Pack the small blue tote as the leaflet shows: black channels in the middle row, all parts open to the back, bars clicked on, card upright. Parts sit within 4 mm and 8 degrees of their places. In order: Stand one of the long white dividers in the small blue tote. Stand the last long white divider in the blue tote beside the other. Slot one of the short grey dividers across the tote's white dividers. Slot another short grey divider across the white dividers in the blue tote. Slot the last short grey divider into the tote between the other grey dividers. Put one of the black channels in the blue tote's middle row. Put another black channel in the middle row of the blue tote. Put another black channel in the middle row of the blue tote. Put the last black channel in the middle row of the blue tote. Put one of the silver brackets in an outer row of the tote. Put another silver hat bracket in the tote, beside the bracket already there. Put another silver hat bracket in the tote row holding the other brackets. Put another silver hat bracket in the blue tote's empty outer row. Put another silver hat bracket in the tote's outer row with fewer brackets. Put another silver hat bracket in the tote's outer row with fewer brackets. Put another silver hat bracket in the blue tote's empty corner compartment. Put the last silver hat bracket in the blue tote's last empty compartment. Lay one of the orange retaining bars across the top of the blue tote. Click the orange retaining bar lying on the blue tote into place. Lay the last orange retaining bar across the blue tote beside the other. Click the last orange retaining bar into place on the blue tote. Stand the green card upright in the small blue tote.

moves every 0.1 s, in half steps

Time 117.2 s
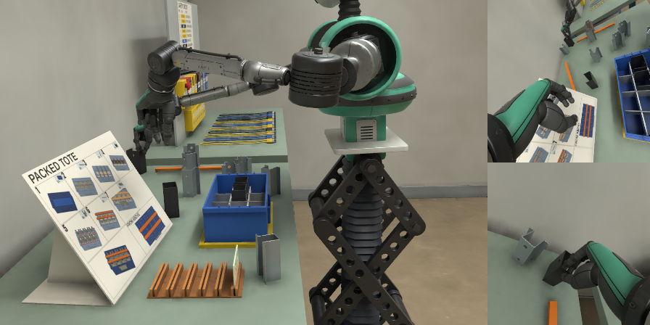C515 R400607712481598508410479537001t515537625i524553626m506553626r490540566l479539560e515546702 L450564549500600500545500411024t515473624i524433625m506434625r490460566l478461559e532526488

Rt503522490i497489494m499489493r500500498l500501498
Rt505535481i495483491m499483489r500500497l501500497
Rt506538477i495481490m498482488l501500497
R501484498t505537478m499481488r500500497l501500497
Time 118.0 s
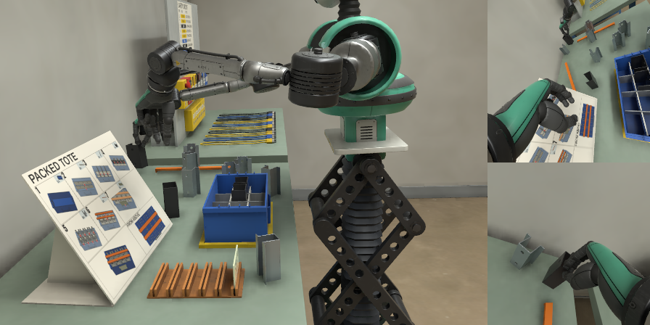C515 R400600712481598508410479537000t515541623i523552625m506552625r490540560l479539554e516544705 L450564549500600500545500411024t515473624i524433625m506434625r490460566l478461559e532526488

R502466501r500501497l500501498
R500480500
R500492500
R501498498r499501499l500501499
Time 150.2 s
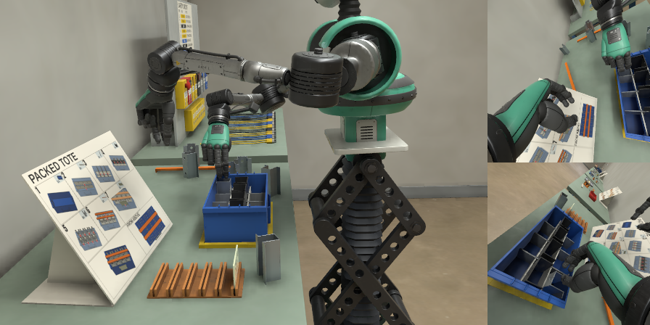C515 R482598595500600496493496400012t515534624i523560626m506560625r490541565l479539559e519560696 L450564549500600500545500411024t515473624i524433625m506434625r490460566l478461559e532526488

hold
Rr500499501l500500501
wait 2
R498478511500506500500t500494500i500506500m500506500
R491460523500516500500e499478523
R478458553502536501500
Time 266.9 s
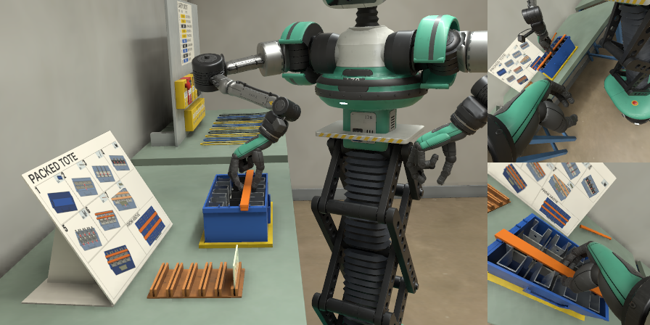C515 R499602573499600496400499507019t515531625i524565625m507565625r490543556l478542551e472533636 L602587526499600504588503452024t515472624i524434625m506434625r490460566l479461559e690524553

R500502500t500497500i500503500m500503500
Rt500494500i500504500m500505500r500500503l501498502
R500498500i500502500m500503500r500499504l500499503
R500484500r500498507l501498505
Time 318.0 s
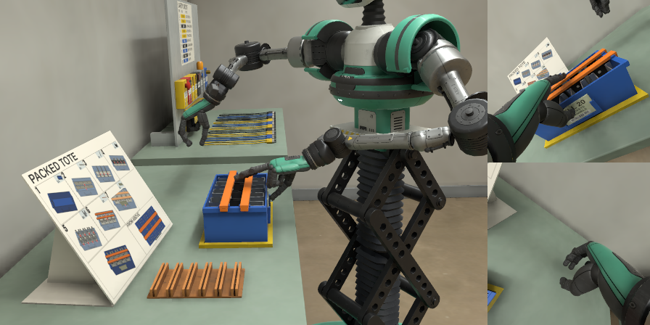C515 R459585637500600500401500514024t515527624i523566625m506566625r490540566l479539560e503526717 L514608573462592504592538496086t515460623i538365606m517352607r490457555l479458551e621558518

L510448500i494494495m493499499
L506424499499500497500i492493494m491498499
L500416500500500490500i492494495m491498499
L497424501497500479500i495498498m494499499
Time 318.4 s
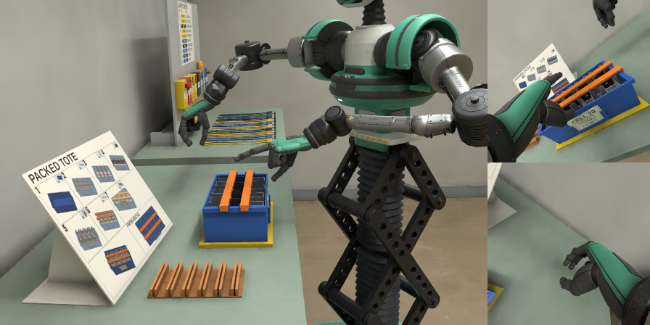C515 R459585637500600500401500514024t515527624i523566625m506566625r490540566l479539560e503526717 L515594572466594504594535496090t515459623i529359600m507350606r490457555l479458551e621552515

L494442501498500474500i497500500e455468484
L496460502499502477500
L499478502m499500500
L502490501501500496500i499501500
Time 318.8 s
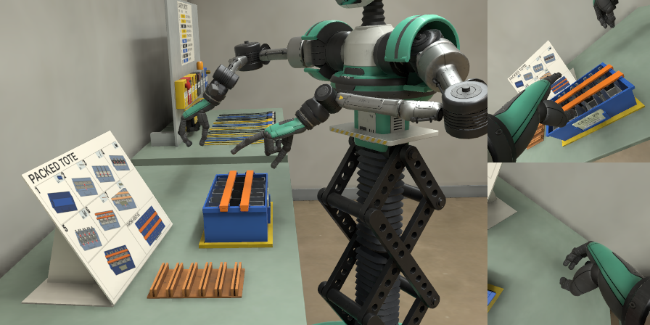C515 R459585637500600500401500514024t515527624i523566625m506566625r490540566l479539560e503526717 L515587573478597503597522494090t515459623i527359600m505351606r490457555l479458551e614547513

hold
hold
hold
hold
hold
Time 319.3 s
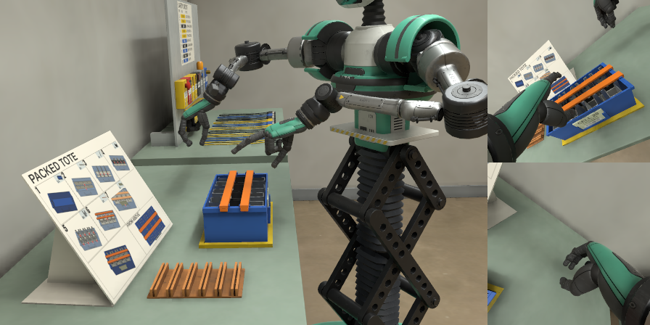C515 R459585637500600500401500514024t515527624i523566625m506566625r490540566l479539560e503526717 L515587573478597503597522495089t515459623i526360600m504351606r490457555l479458551e614547513

hold
R505486521t500497500i500504500m500504500 L507484486t500517502i499519515m501527517r500503507l501502506
R512470542t500491500i500509500m500510500 L516470470t500535501i498546524m502555519
R517452567t500486500i500514500m500514500 L526452452t500533501i498543521m502550516
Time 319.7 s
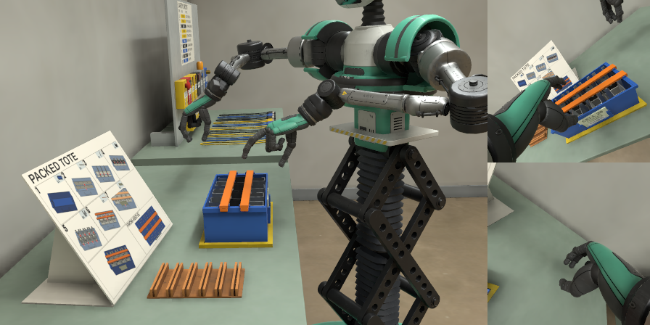C515 R460581642500600500401500514036t515522624i523572625m506572625r490540566l479539560e505525721 L517584569478597503597522495077t515482625i525390620m506390625r490460562l479460556e617544512

R522444581t500483500i500517500m500517500 L531444444m501530504r500500502
R523442586t500485500i500515500m500514500 L533436438i499513503m500512500r500500502l500500502
R521444582m500509500 L534436436m500506499r500500502
R516456565 L530438438r500500502
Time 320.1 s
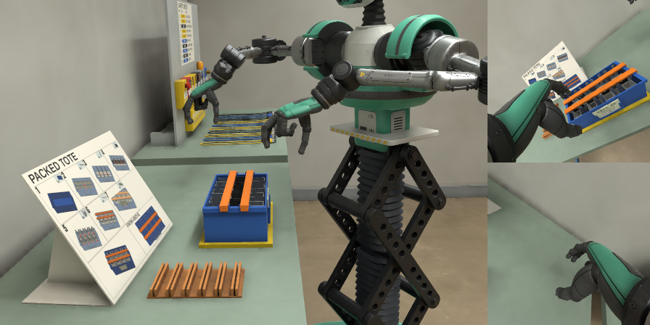C515 R465570659500600499401500514069t515505624i523589626m507588625r490540566l479539560e518522735 L524571556478597503597523495070t515495625i523410625m506410626r490460564l479460558e630532510

R511470544 L527444443i500501500r500500502l500500502
R504486522 L520456456
L514472469
L506486485
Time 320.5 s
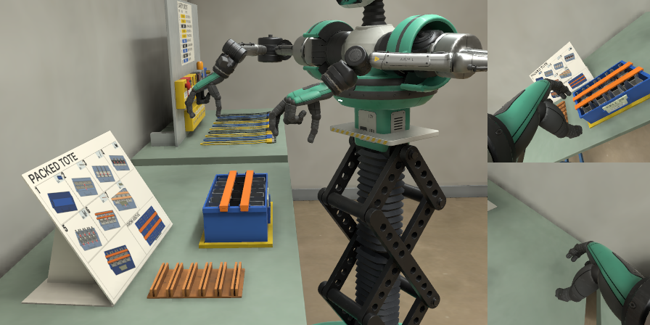C515 R466567663500600500401500514070t515504624i523589626m507589625r490540566l479539560e523522739 L528564548478597503597523495070t515495625i523411625m506410625r490460566l479460560e640524512

L502496494
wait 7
R501500498
hold
hold
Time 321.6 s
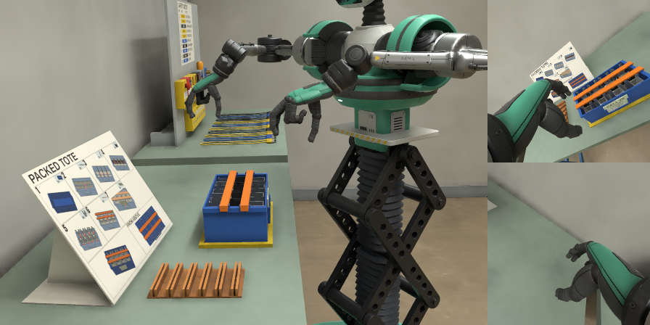C515 R466568662500600500401500514070t515504624i523589626m507589625r490540566l479539560e523522739 L528563548478597503597522495070t515495625i523411625m506410625r490460566l479460560e640524512

hold
hold
R502498501
hold
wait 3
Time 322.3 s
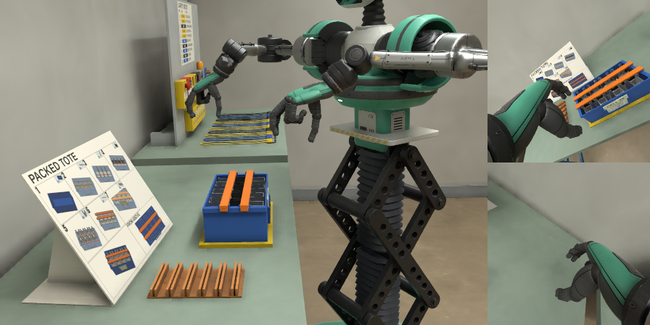C515 R466567663500600500401500514070t515504624i523589626m507589625r490540566l479539560e523522739 L528563548478597503597522495070t515495625i523411625m506410625r490460566l479460560e640524512

hold
hold
hold
hold
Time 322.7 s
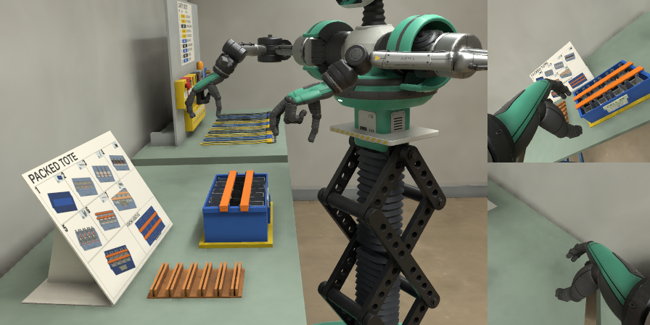C515 R466567663500600500401500514070t515504624i523589626m507589625r490540566l479539560e523522739 L528563548478597503597522495070t515495625i523411625m506410625r490460566l479460560e640524512

done
